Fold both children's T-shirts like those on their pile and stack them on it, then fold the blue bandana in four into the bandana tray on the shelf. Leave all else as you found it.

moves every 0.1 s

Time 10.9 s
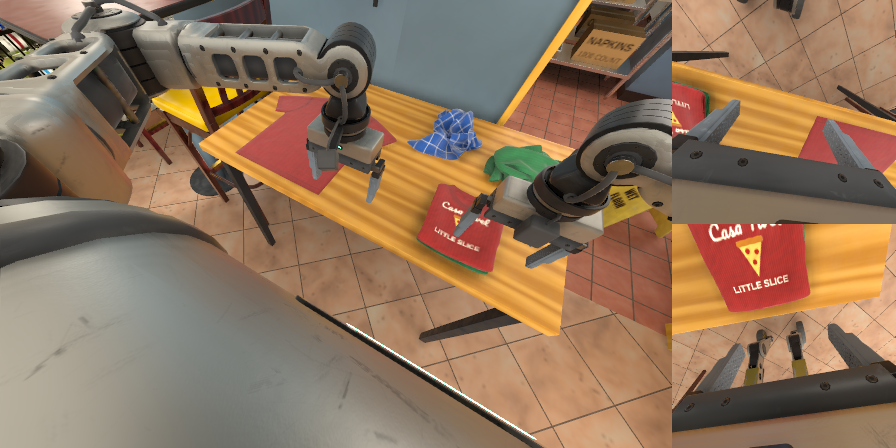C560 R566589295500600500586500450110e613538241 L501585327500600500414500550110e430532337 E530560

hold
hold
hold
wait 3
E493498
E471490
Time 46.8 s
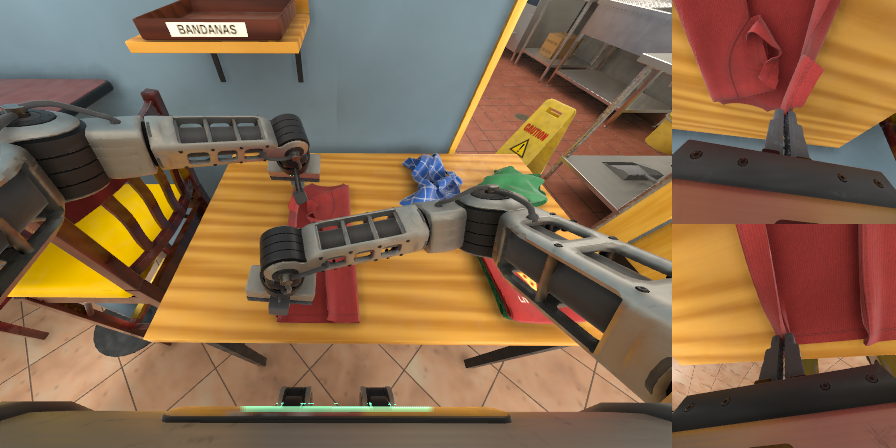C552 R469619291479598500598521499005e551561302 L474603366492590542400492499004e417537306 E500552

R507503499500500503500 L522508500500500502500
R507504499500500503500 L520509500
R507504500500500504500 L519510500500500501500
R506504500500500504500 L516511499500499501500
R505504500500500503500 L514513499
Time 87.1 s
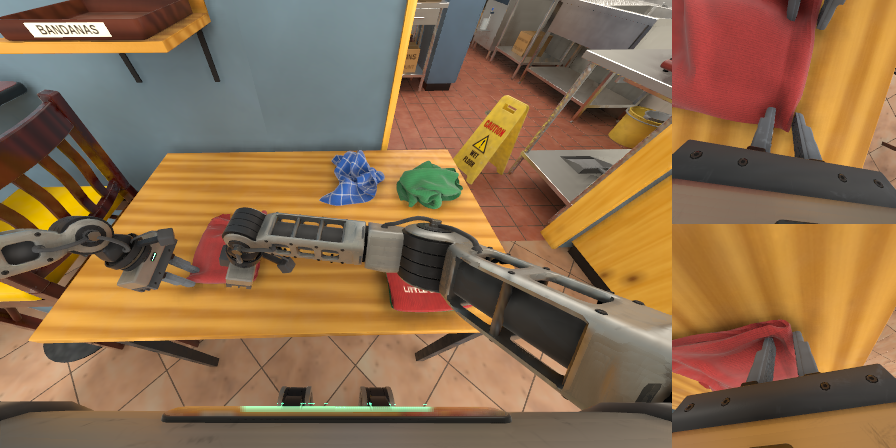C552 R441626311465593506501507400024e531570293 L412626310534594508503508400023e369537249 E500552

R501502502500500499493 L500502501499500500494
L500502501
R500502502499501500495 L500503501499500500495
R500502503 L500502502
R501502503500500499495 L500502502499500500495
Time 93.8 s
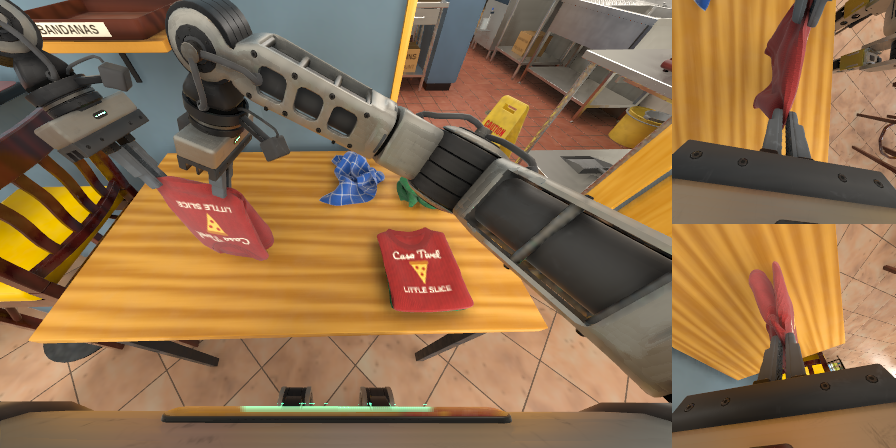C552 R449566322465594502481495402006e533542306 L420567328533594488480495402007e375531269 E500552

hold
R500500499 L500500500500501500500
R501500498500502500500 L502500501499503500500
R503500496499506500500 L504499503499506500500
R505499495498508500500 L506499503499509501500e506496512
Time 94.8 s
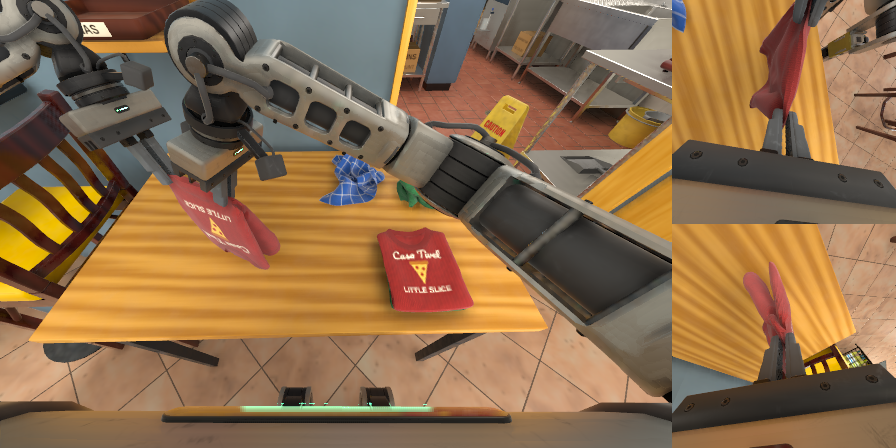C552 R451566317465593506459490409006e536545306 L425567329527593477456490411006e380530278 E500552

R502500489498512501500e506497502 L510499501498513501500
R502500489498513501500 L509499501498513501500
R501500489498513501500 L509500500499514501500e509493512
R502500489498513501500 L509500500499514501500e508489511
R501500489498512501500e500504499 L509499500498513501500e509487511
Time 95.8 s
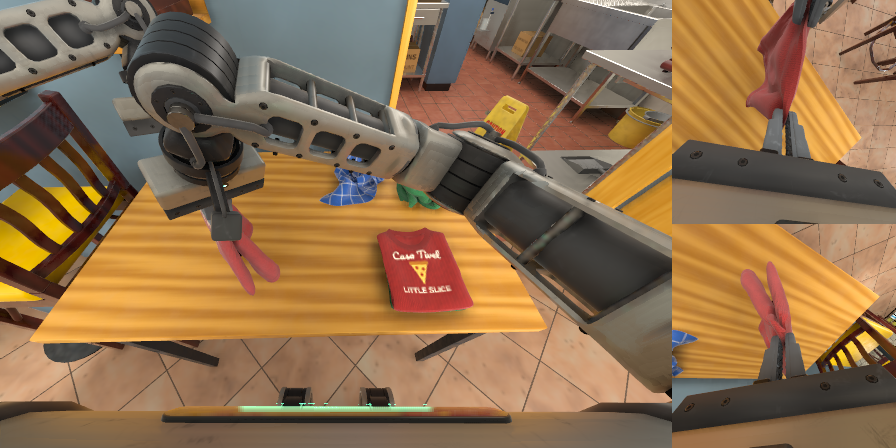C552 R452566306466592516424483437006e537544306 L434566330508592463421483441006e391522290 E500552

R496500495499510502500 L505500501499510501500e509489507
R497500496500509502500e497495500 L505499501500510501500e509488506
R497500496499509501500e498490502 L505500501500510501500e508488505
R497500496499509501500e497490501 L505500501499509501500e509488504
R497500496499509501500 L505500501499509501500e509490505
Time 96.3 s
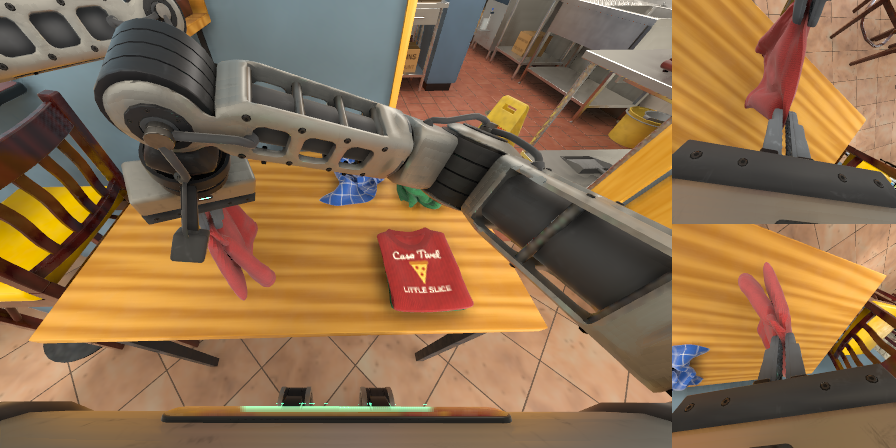C552 R450566304467592521415480451006e535541306 L437566330499592461412480457006e396515293 E500552

R497500496500508501500 L505500501500509501500e509493506
R497500496500508501500 L505500501500509501500e509492505
R497500496499508501500e496494500 L504500501500509501500e508493504
R497500497499508501500e497490501 L504500500499508501500e508494504
R496500497500508501500 L504500500499508501500e508494504
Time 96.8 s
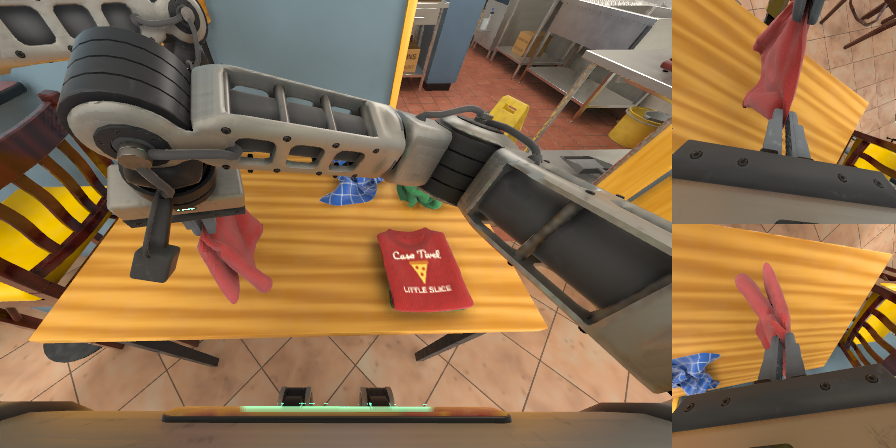C552 R448566302468591525409478465006e532538306 L439566331490591461406478473006e400511296 E500552

R496501497500507501500e495494499 L504501500500508501500e507496504
R497500498500507501500 L504501500500507501500e506497503
R497500499499507501500 L504501501500507501500e506497503
R497501499499506501500e496494500 L504500501500507501500e507494503
R497501499500506501500 L504500500500506501500e506494502
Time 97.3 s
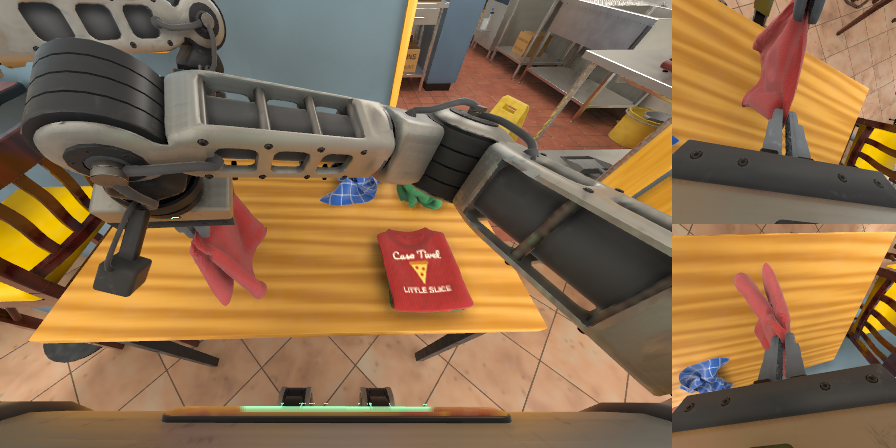C552 R447567301470591529406476477006e530536306 L442567331483591462404476486006e404509297 E500552

R498500499500506501500e497491500 L504500500500506501500e507493502
R498500499500506501490 L503500501500506501500
R498500499500505500500 L503500501500506501500
R497500499500505500500 L503500500500505500500
R497499500500505501500 L502500500500505500500
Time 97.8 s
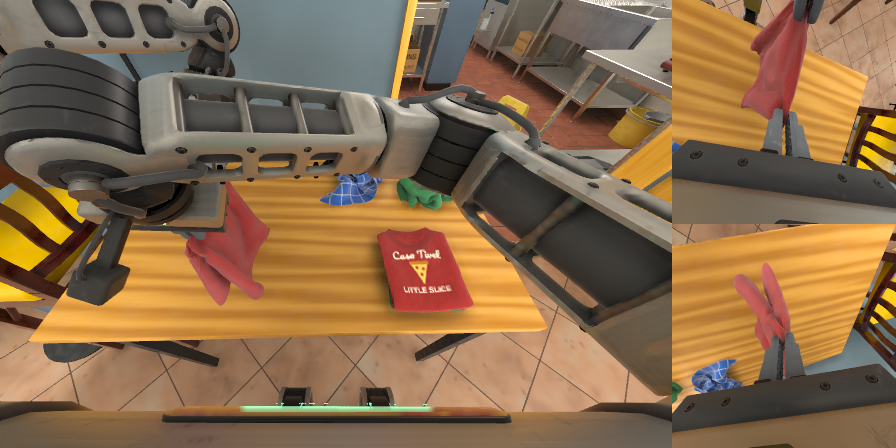C552 R445567301472591532404475487005e527533305 L443567331478591464403475496006e407507298 E500552

L501500500
R500500500
hold
hold
hold
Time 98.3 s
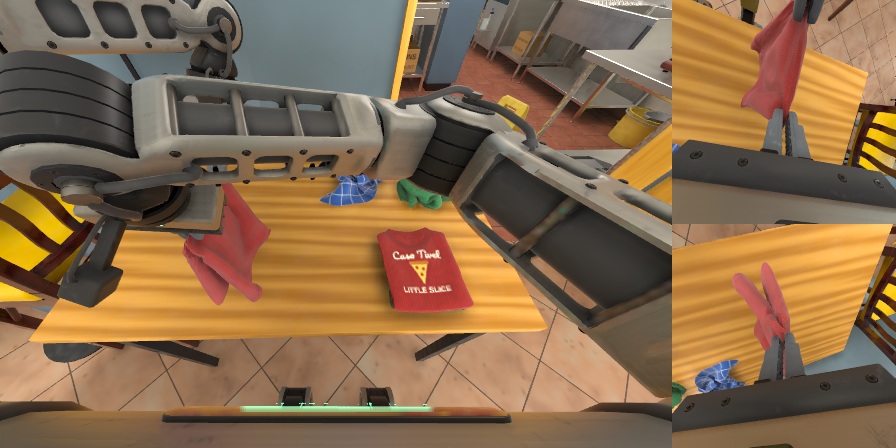C552 R445567301472590533404475489005e527533305 L444567331477591465403475498006e407507299 E500552

hold
hold
hold
hold
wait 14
R494500500499500503500 L495500500500501503500
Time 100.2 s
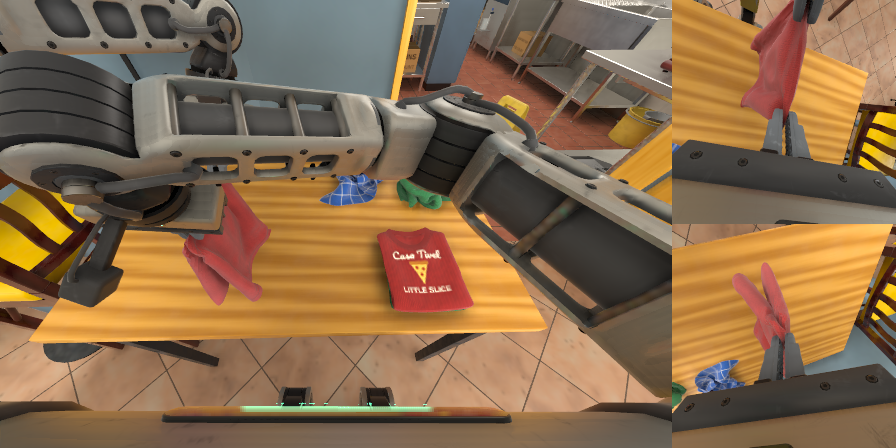C552 R445567301472590533404475489005e527534305 L444567331477591465403475498006e407507299 E500552

R488500499499499506500 L489500499499502506500
R486500499499499507500 L487501499499502507500
R487500498500499508500 L486501499499501508500e504493500
R487501498500499508500 L486501499500501508500e505489499
R487501499499499508500 L487500499500502508500e505492500
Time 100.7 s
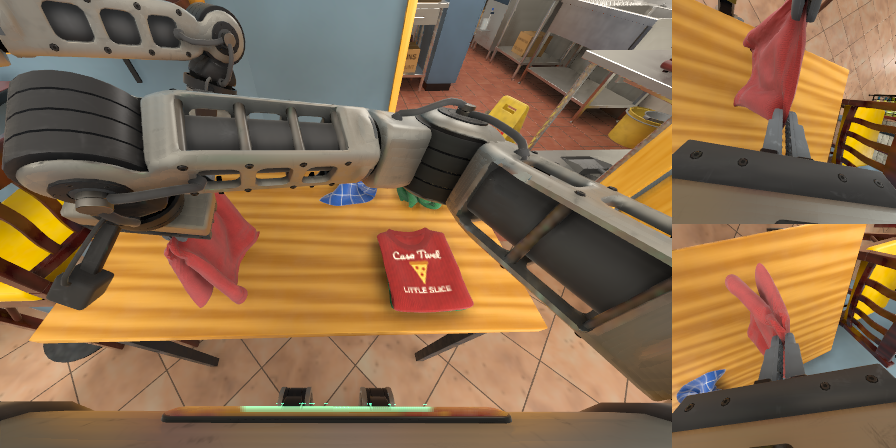C552 R438567300461586532408463488005e527536305 L437568331465587464407463501006e408504298 E500552

R488501499499499508500 L488501499499502508500e504497501
R490501500500499507500 L490501499499501507500
R492502499500499506500 L492501500500501505500
R494502499500499505500 L494502500500501504500
R497503499 L497503500500500503500
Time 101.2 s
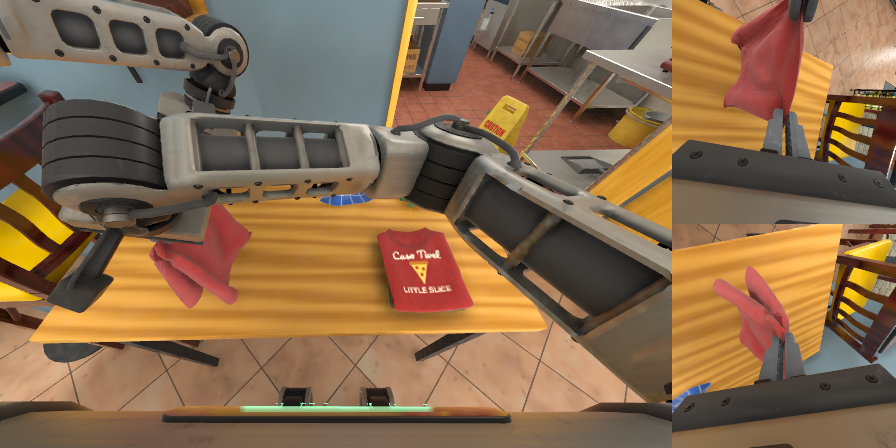C552 R433568300450581530413452486005e528540304 L432568330454582465412453503006e409504299 E500552

R500505500 L500505500500500502500
R504510500 L504509500
R507514500499500501500 L507514500
R510516500 L510516501
R512515501 L513515502
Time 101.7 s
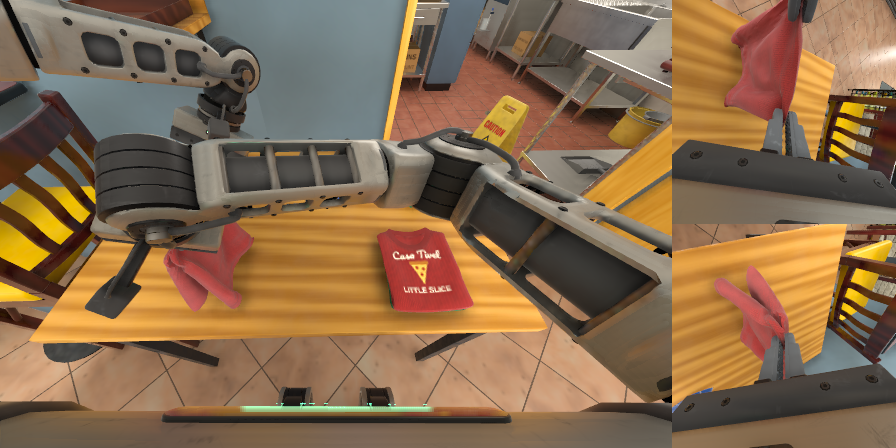C552 R436574300449581530414451486005e531544305 L434574330453581465413451503006e412507301 E500552

R515512500500500500500 L515512502
R517509500 L517508501
R520506501 L521506501500500499500
R524505501500500499500 L525505503
R527505501 L527505503500500499500
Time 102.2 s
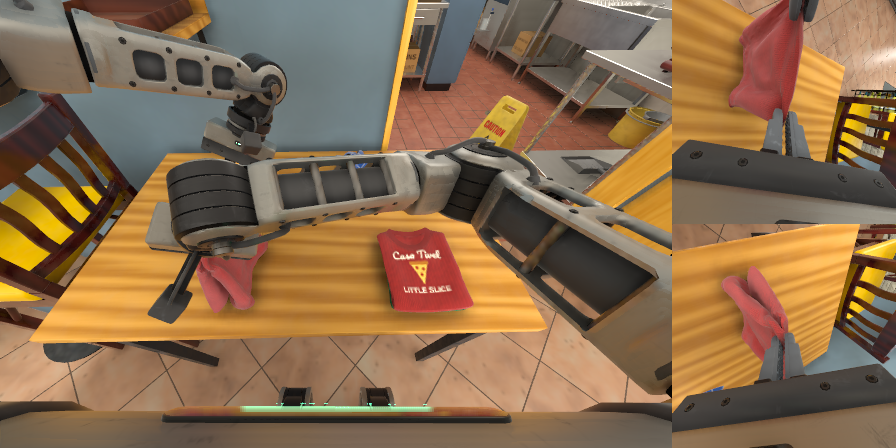C552 R446578301450581530414451486005e541547306 L445579331454581464413452504006e420510305 E500552

R529504502500500499500 L529505502500500499500e523503507
R530505502499500498500 L529505502
R530506502 L529506502500500498500
R527507502500500498500e526500500 L526508501
R523509502500501498500e522498500 L524509501501500498500
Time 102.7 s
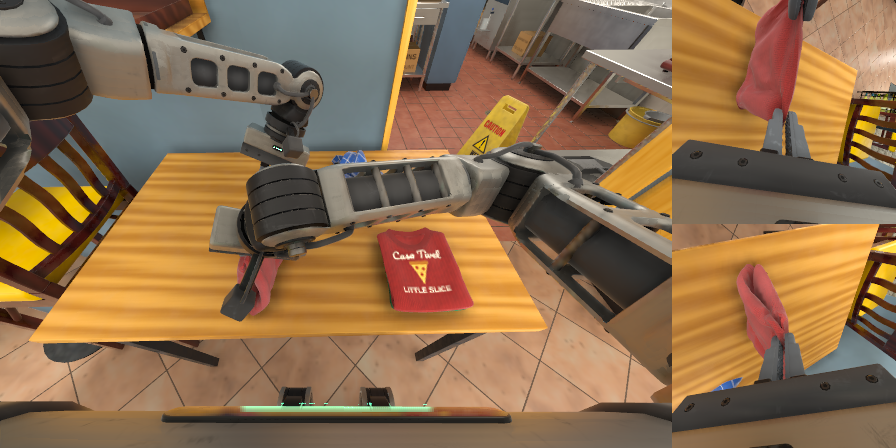C552 R461581302452582530412454486005e556549307 L460582332456582464411454503006e431513308 E500552

R521512501500501498500e519502498 L522511501501500497500
R520514501500501497500 L521513501501499497500
R520517501500500496500 L521516502500499497500
R519519501500500496500 L520518502500499496500
R518520501500501496500 L519519501501500495500
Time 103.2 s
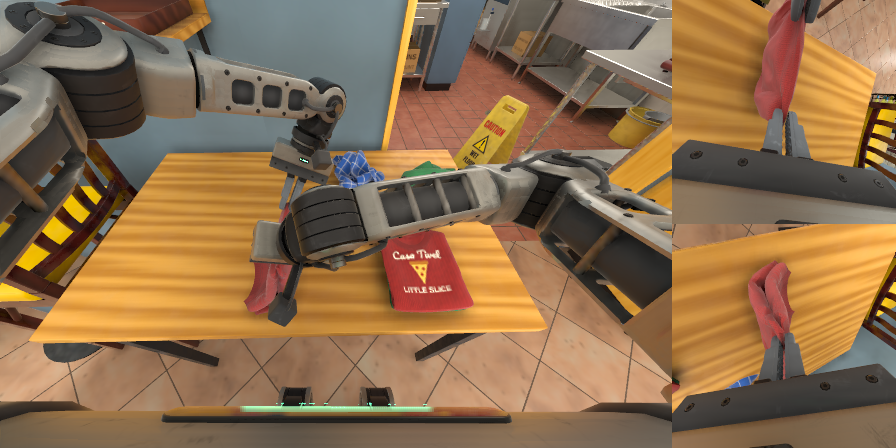C552 R472589302457585531410459487005e565551305 L471590333461585464409459502006e439519310 E500552

R518520500500501496500 L517520501501500495500
R518520500500501496500 L517520501501499496500
R518520501500501495500 L518520501501499496500
R517519501500501496500 L518519501501500496500
R517518500500501496500 L516519501500500496500
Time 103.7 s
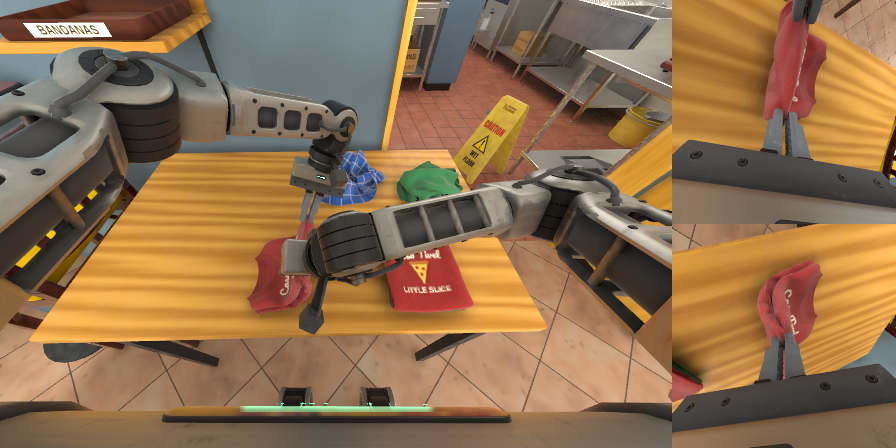C552 R482600303464588532407466488005e572554302 L481600333468588465406466501006e445527310 E500552

R517517499500501496500 L516518500500499496500
R517517500500501496500e511501496 L517517499501499496500
R516517500500500497500 L516517500501499497500
R515517500500500497500 L515517501500500497500
R514517500500501497500 L513516501500500497500
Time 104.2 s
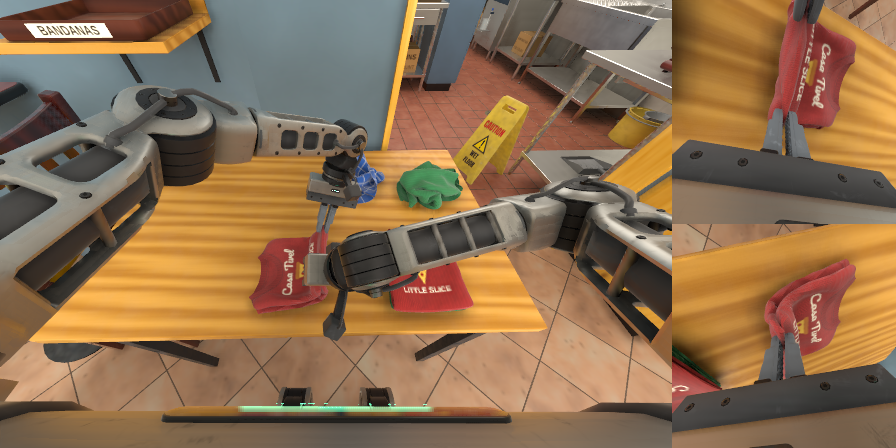C552 R491610303470590532405472489005e578556299 L490610333474590464404472499006e452535309 E500552

R513516501500501497500 L513515500501500497500
R513515501500501497500 L513514500501499497500
R513514501500501497500 L513514501501499497500
R512513500500500497500 L512513501500500497500
R511512500500500497500 L511512500500500497500
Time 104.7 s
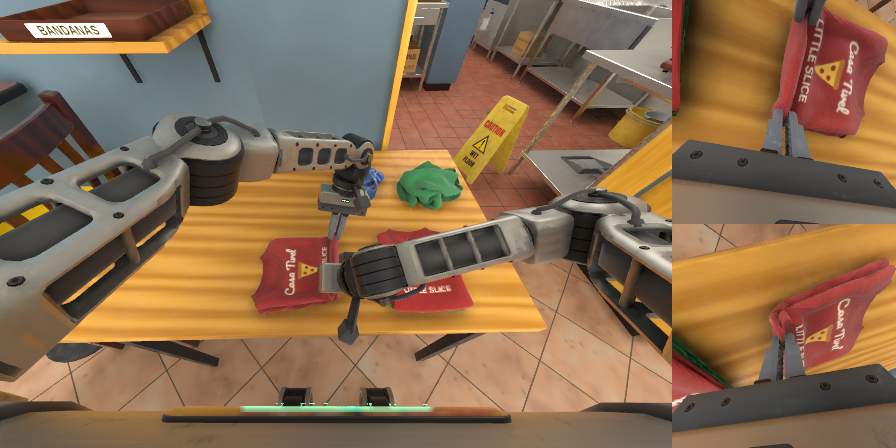C552 R497618303475591533403477490005e582558296 L497618333479591465403477498006e458541307 E500552

R510511500 L510512500
R509510500500501498500 L509510501501500498500
L506506500
R502502500
R500500500
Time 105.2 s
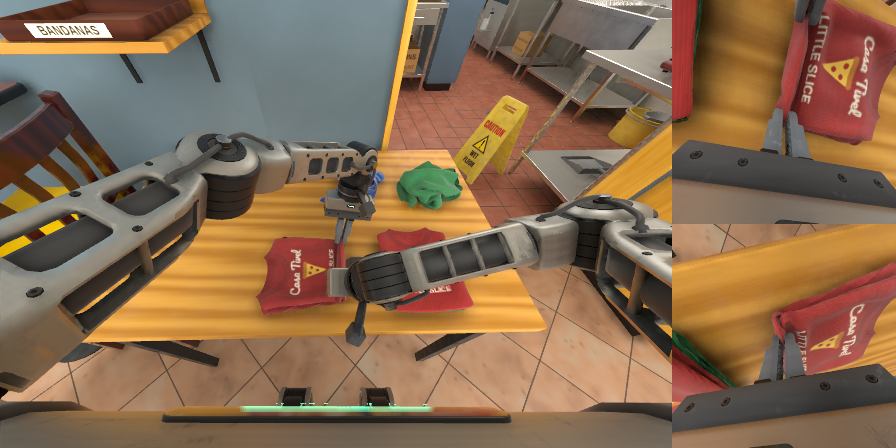C552 R501622303478592533403480491005e584560295 L500622333482592465402480498006e462544306 E500552

hold
hold
R500500500500500500515 L500500501499500500505
R500500500500500500503e499496503
R501500500e499497502 L501500499500500500503
R501500500500500500506
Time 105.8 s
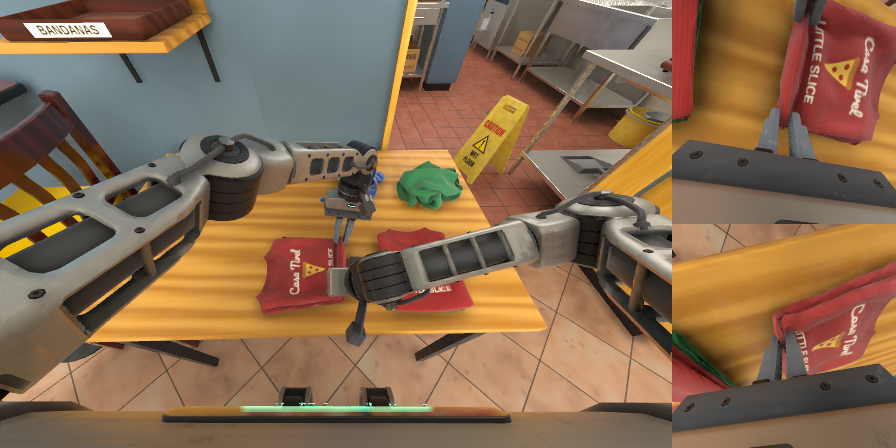C552 R501621303477592533403479491007e584558296 L500622333482592465402480498013e463544305 E500552

R501500500500500500513 L500500500500500500507
R501500500 L501500501
R502500500500500500504 L502500500500500500503
R503500500 L502500500
R503499500 L503499500
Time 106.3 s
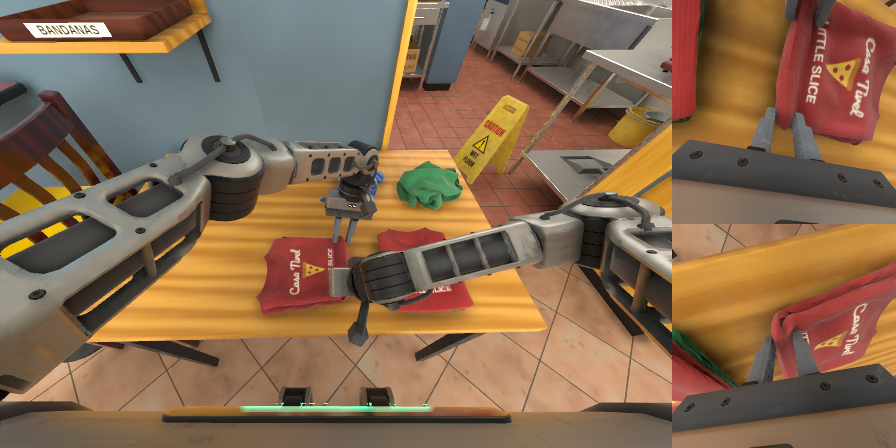C552 R502621303477592533403479491024e585558295 L501622333482592465402480498023e463544305 E500552

R504495500 L503496500
R504492501 L504493500
R505488501 L504489501
R505485500 L505485501
R506483500 L506482501
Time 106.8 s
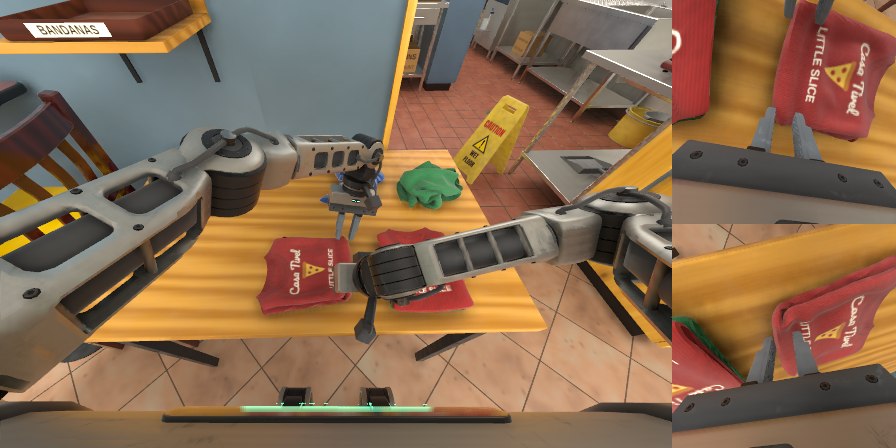C552 R504616303477592533403479491024e588556295 L503617334482592465402480498023e464542305 E500552

R506482501 L507482500
R504487501 L505487500
hold
hold
hold
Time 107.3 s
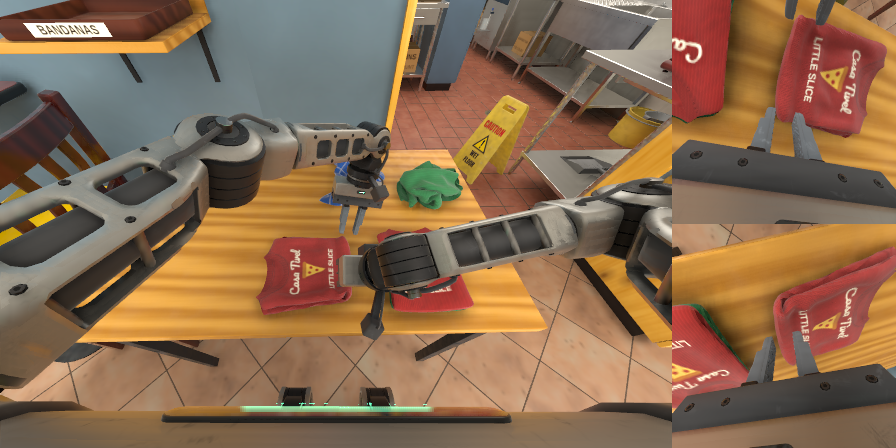C552 R506611303477592533403479491024e590553295 L505612334482592465402480498023e465539306 E500552

R503497500500496499500 L495498502500496499504
R507494500501493498504e507487501 L491495503501492498500
R508493501501491498500e509486499 L487492503501490498500
R508492501501490497503e510488498 L486492502501490498500
R509491500501489497500e510487497 L485491503502488497500
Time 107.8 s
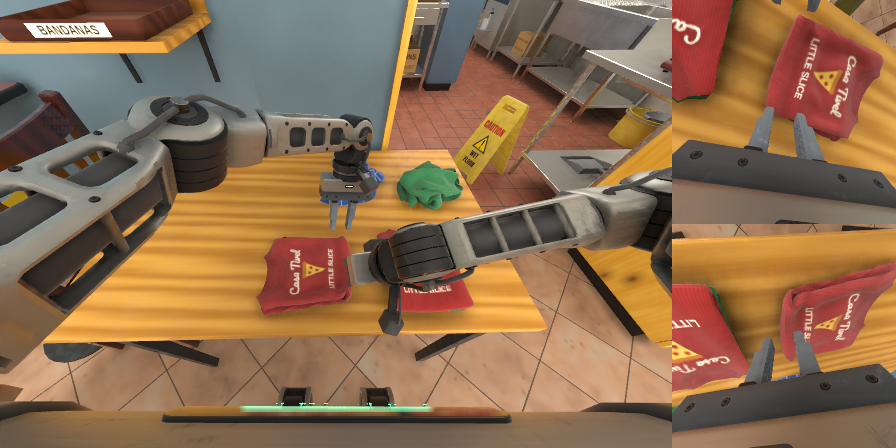C552 R510608304476592531404484476027e593548294 L499609335490593465403483483027e455536309 E500552

R510490500501489497500e510485497 L484490503501487497500
R511490500502488497500 L482490503501486497500
R512490501502486497500 L481491503502485497505
R513490501502486496506 L479490502502484496500
R513490501501486496504 L478490501501484496500
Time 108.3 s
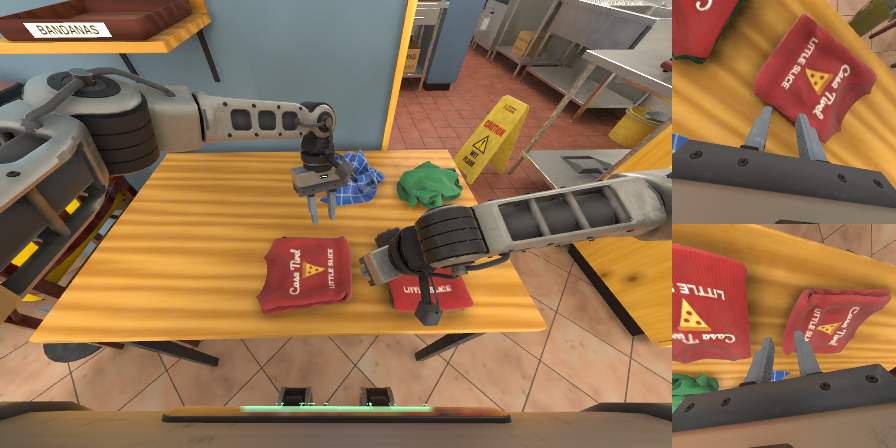C552 R516602304475593528412491453033e600540291 L489603336506594467411490456032e435530310 E500552

R513491501501485496500 L478491500501484496500
R513492501502484496500 L478492500502483496500
R513493501502484496500 L476492500502482496500
R513494501502484496503 L474493499502482496504
R513496502502484497500e513488488 L474495499501483497500
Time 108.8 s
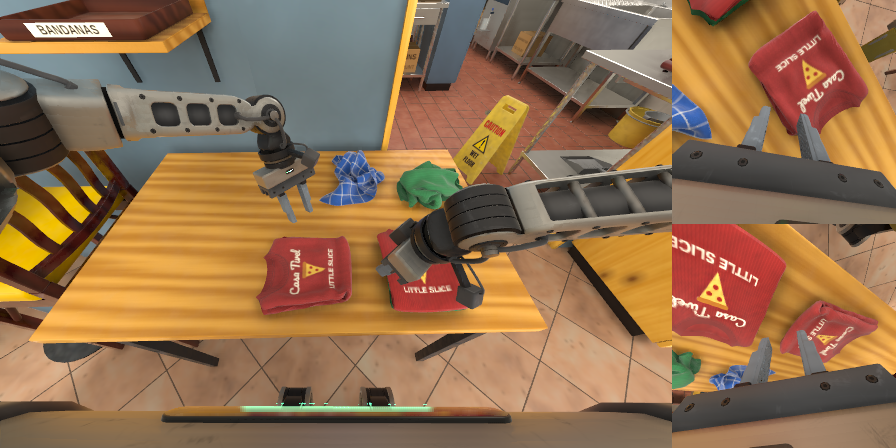C552 R523598304474594524430498429034e608533286 L476599336523594476430499429036e413527305 E500552

R513497502501483498500e512488487 L473496499501483498500e469494485
R513497504501483499500 L473497497500483499500e470492483
R512497506500483499500 L472497494500483499500
R512498509500483499500 L472498491500483500500
R511498511500483500500 L472497489500483500503
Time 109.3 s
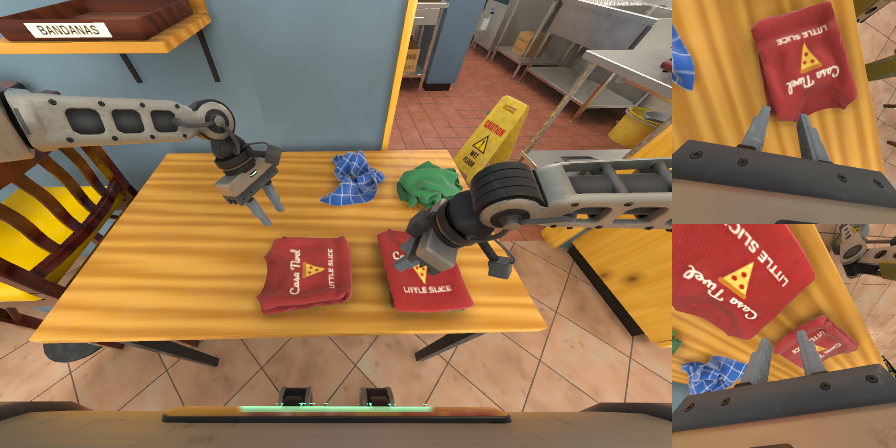C552 R530597308469594515456500410034e614528279 L461597333531594485456500410038e396524295 E500552

R510498512500484500500 L473497486500484500500
R509498514500484500500 L473498485500485500494
R508499515500484500500 L474498485499485500500
R508499514500485500500 L474499485499486500500
R508499514500486500500 L475499485500487500500
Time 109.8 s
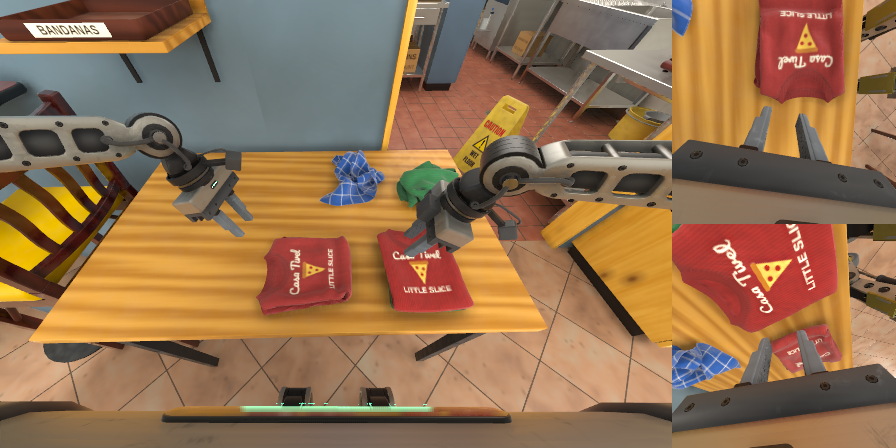C552 R535596315466594506483500401034e615527277 L447596325534594494483500402033e382523280 E500552

R507500514500487500500 L476499484500487500500
R507500513500488500500 L479500484500488500500
R507499513501489500500 L481501485500489500500
R506499512501490500500 L483500487499491500500
R504499511500492500500 L485499489499492501500
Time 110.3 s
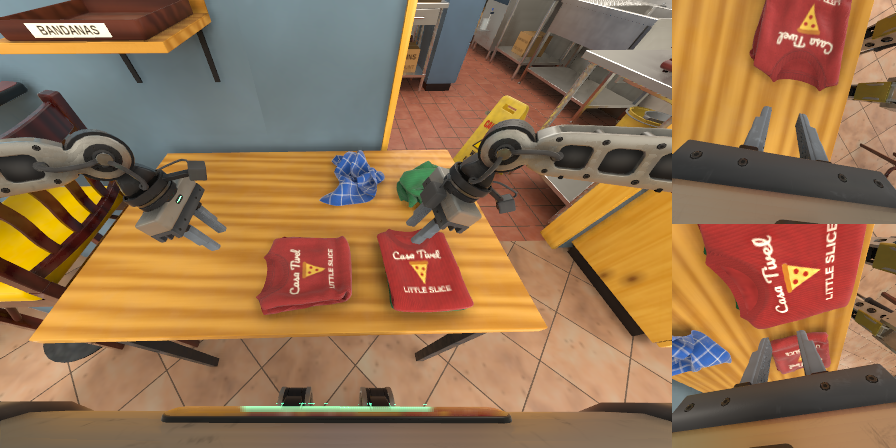C552 R538596322465594499504500400034e613528279 L436596318534594501503500400033e373524265 E500552

L492500494
R501500502500499500500 L498500498500499500500
hold
L500500500
R500500501500499500500 L500500499500499500500
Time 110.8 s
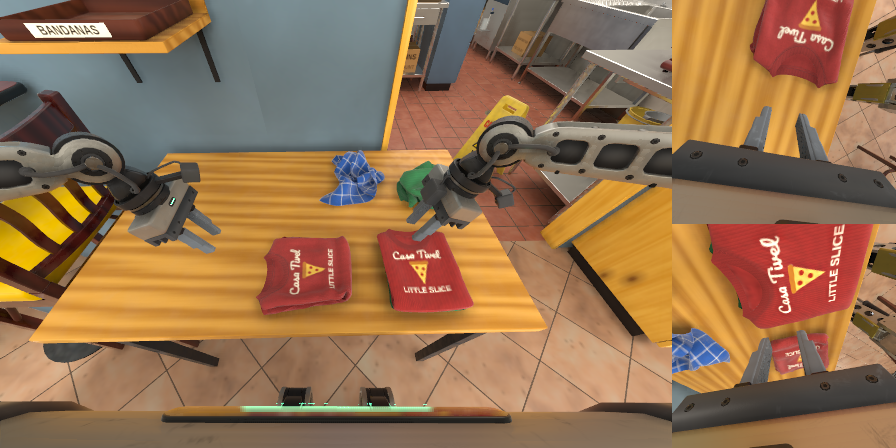C552 R539596323465594498506500400034e613528280 L435596316534594502506500400033e372525262 E500552

R498501505500496499500 L505501496500496500500
R497501509500493499500e493498510 L510501492500493500500
R495501511500491500500e491498512 L513501489500491500500
R495501511500490500500e489499512 L515500487500490500504
R494501512500489500500 L517501487500489500500e500498500
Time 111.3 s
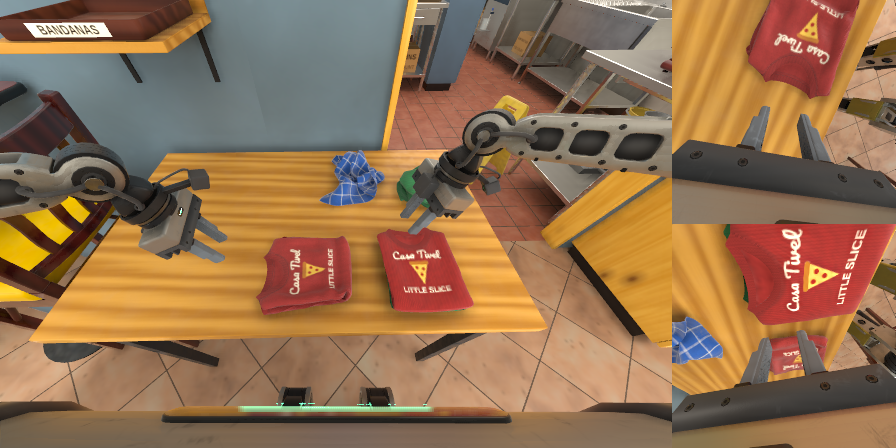C552 R537596328467594492521500402034e608527285 L441596311533594507521500402037e371525260 E500552

R493501513500488500500 L517502487500488500497e501498502
R492502512500487500500 L519503487500487500500e502498506
R492502512500486500500 L521503486500486500500
R491502513501485500500 L522502487500485500500
R489504512500485500500 L522503487500484500500
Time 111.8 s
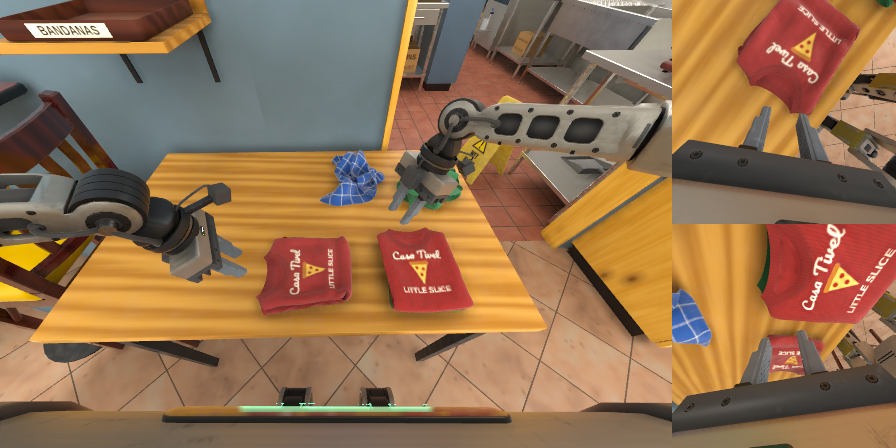C552 R532597335469594484546500411034e600529293 L452598304530594516545500411034e373524264 E500552

R488504511500484500500 L523503488500483500500
R489503510500483500504 L524504489499483500504
R489504508500483500500 L525505491499483499500
R488505507500483500500 L526505494500482500500e523505537
R487505504501483500497e479504511 L526505496500482500497e529508540
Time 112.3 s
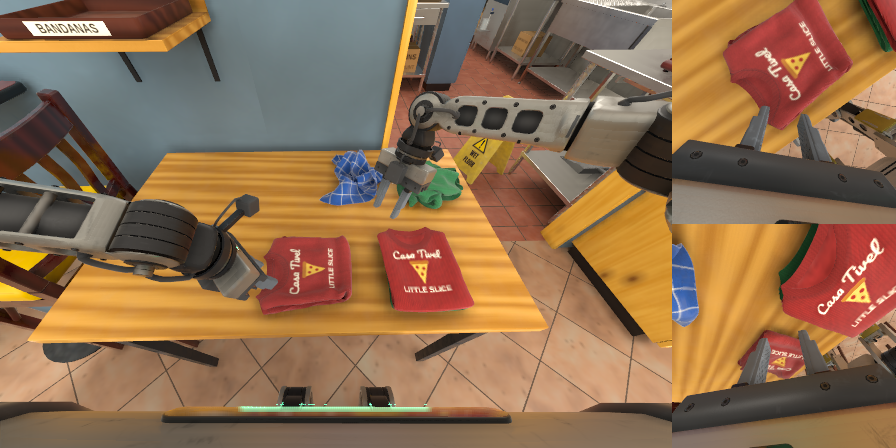C552 R526599339476594475572500430038e588531301 L465599299523594524571500430038e382525280 E500552

R486505501501482500500e479502510 L526505498500481500500e533512537
R484506499501482501500e479502509 L528506499500481500500e538514537
R482508496500482501500 L530508501501481501500e545517537
R478507494500483501500 L534508503501482501500e552517534
R475507492501483502500 L536508504501482501500
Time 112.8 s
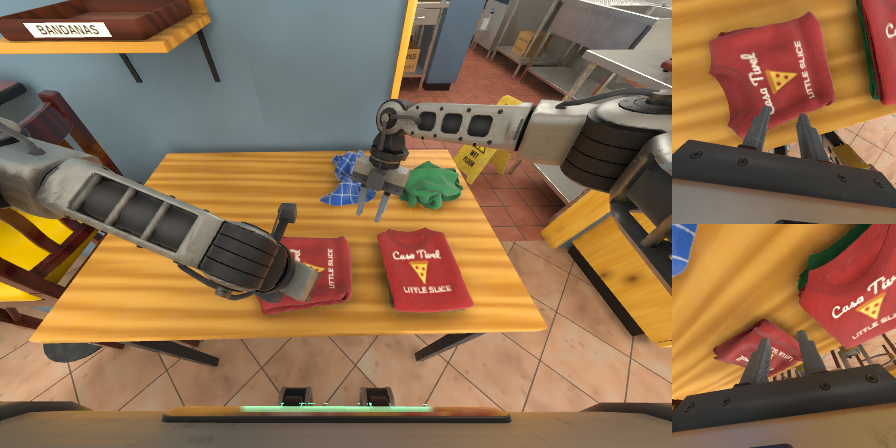C552 R515603338484594469591502458035e576534306 L482604299513594531591502458035e405534300 E500552

R473508491501483502500 L536508504500481502500
R473510491501482502500 L536508503500481502500
R475510491500482502500 L533509503501482501500
R479510492500483502500 L529510503501482501500
R483511494501483501500 L522510502501482502500e536511503
